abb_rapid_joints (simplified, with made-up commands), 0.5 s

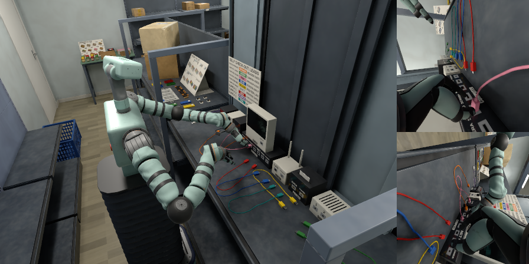R joints 14 68 -16 131 71 -57 -23, 436 -258 118, 67 -17 -72, 25 97 0, 14, tips 13 21 104, 13 58 106, 6 36 62. L joints 64 10 -49 62 62 -50 -40, 606 -100 65, 68 -1 -73, 3 100 2, 15, tips 13 -20 105, 13 -59 105, 5 -36 62. Torso joints 386. Base. Camera -10 -1087 882, 27 80 -53, 93 -36 -7
T_ROB_R: MoveAbsJ [14.1,68.4,-15.7,130.8,71.0,-57.3,-22.6], v10, fine, tool0;
T_ROB_R: g_MoveTo 14.1;
T_ROB_R: Set_thumb [12.8,20.6,104.3];
T_ROB_R: Set_index [12.9,58.1,105.5];
T_ROB_R: Set_middle [5.5,36.5,62.3];
T_ROB_L: MoveAbsJ [63.6,9.9,-49.0,62.0,62.0,-49.8,-39.9], v10, fine, tool0;
T_ROB_L: g_MoveTo 14.5;
T_ROB_L: Set_thumb [13.1,-20.5,104.5];
T_ROB_L: Set_index [13.2,-58.9,105.3];
T_ROB_L: Set_middle [5.2,-36.3,61.8];
Set_torso [386.4];
Set_base [0.0,0.0,0.0];

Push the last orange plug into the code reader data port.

T_ROB_R: MoveAbsJ [14.2,68.4,-15.8,130.7,71.0,-57.4,-22.6], v10, fine, tool0;
T_ROB_R: g_MoveTo 14.2;
T_ROB_R: Set_thumb [13.1,20.4,104.3];
T_ROB_R: Set_index [12.8,58.0,105.1];
T_ROB_R: Set_middle [5.5,36.7,61.6];
T_ROB_L: MoveAbsJ [62.0,12.2,-48.2,72.2,57.4,-56.0,-28.4], v100, fine, tool0;
T_ROB_L: g_MoveTo 14.6;
T_ROB_L: Set_thumb [13.3,-20.7,104.7];
T_ROB_L: Set_index [13.2,-58.9,104.9];
T_ROB_L: Set_middle [5.2,-37.0,61.7];
